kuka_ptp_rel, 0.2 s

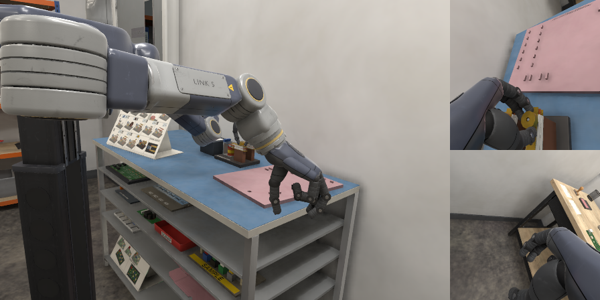R joints 65 98 -94 113 64 -60 58, 493 -240 175, 0 0 -100, 100 0 0, 49, tips 15 14 125, 24 79 126, 6 78 125, -10 40 66, -21 40 60. L joints 42 56 39 65 7 -110 -83, 415 588 112, 3 0 -100, -95 30 -3, 17, tips 15 -31 124, 24 -65 126, 6 -62 125, -10 -42 56, -22 -42 51. Torso joints 618. Base. Camera 366 -797 428, -2 97 -25, 100 3 4

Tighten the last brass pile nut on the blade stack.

R: PTP_REL {A1 0.00, A2 -0.01, A3 -0.01, A4 -0.04, A5 0.02, A6 0.02, A7 -0.05}
R: GRIP(49.2)
L: PTP_REL {A1 -3.09, A2 -2.34, A3 1.47, A4 5.86, A5 -1.80, A6 2.94, A7 7.71}
L: GRIP(18.2)
L: SET_thumb({thumb_x -0.6, thumb_y 10.7, thumb_z 2.2})
L: SET_index({index_x 1.1, index_y -7.9, index_z 1.7})
L: SET_middle({middle_x 0.0, middle_y -6.4, middle_z 2.0})
L: SET_ring({ring_x 0.4, ring_y 0.9, ring_z 0.1})
